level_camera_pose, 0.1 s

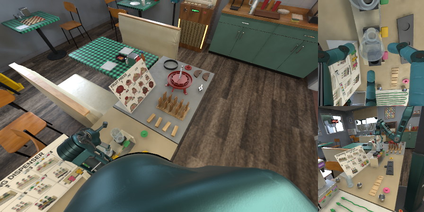R -308 627 181, -2 100 0, 37 1 -93, 72, tips 0 -44 153, 38 22 153, -38 22 153. Base. Head -25 55. Camera 924, 0 82 57, 100 0 0
R423657295498600500537501407072t500500500i500500500m500500500 B500500500 E500500

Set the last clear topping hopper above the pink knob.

R419653291495600501543503410072
